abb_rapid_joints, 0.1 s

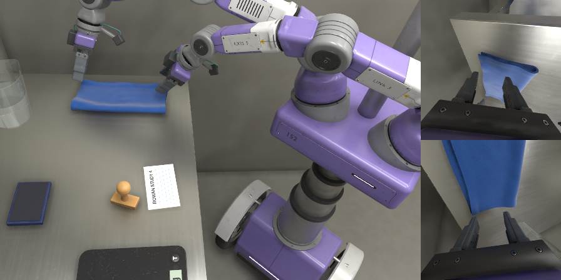R joints 67 51 9 45 9 57 -24, 383 -706 63, 43 3 -90, 64 69 33, 52. L joints -67 88 9 50 -23 28 31, 234 -516 64, 13 -56 -82, 82 53 -23, 52. Torso joints 272. Camera 843 63 762, -56 -35 -75, -63 77 11
T_ROB_R: MoveAbsJ [66.8,51.0,9.5,45.5,8.5,57.2,-24.5], vmax, fine, tool0;
T_ROB_R: g_MoveTo 52.2;
T_ROB_L: MoveAbsJ [-67.4,87.7,9.4,50.3,-23.0,27.8,30.8], vmax, fine, tool0;
T_ROB_L: g_MoveTo 52.4;
Set_torso [272.4];

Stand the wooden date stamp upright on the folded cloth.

T_ROB_R: MoveAbsJ [66.6,48.7,9.5,48.6,8.6,56.3,-24.1], vmax, fine, tool0;
T_ROB_L: MoveAbsJ [-67.4,85.2,9.1,53.0,-23.0,27.5,31.2], vmax, fine, tool0;
